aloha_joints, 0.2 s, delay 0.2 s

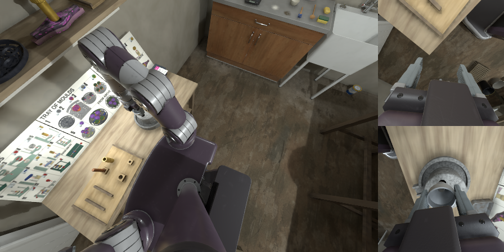R joints 14 29 32 99 1 20 -105, 407 -270 200, 0 1 -100, 100 1 0, 57. L joints 47 30 30 109 1 10 -110, 277 422 183, 0 0 -100, -88 -47 0, 80. Torso joints 858. Base. Camera -36 -51 908, 14 -33 -93, -92 -39 0
[0.826, 0.528, 0.526, 1.906, 0.009, 0.183, -1.911, 0.85, 0.237, 0.506, 0.558, 1.734, 0.024, 0.349, -1.841, 0.61, 0.858, 0.000, 0.000, 0.000]

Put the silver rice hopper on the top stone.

[0.825, 0.527, 0.527, 1.906, 0.006, 0.182, -1.909, 0.85, 0.254, 0.537, 0.562, 1.710, 0.003, 0.336, -1.840, 0.50, 0.858, 0.000, 0.000, 0.000]
